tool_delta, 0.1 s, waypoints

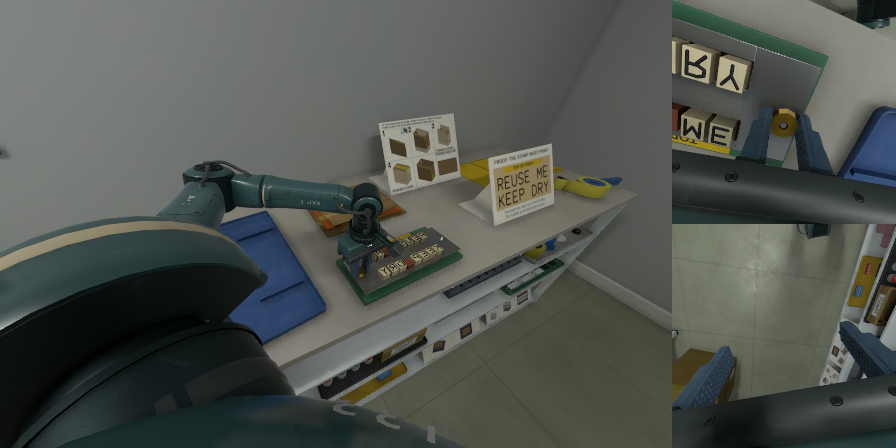R 429 219 -116, 0 100 0, -72 0 70, 110. L 62 453 387, 0 100 -1, -85 0 -53, 25. Base. Head 44 38. Camera 1367, 0 61 79, 100 0 0

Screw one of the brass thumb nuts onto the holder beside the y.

R500501500500500500500 L496501500500499558488 B500500500 E499500
